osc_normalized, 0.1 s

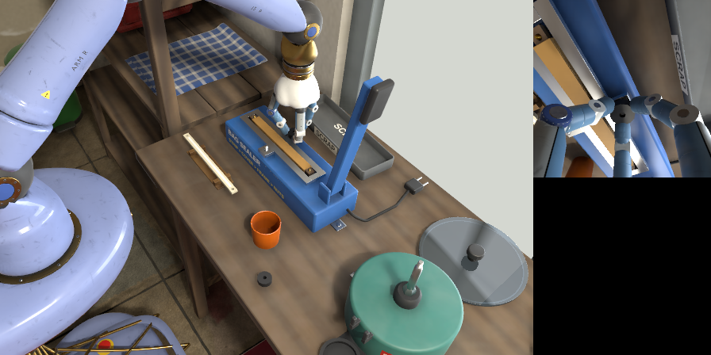R 601 -3 886, 0 1 -100, 57 -82 -1, 20, tips 0 -18 145, 16 9 146, -15 9 145. Base. Camera 112 -605 1562, 39 56 -73, 82 -57 0

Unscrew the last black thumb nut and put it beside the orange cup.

[-0.002, 0.002, 0.001, 0.009, 0.007, 0.362, 0.92, 0.000, 0.000, 0.000, 0.000, 0.000, 0.000, 0.000, 0.000, 0.000, 0.000, 0.000, 0.000]
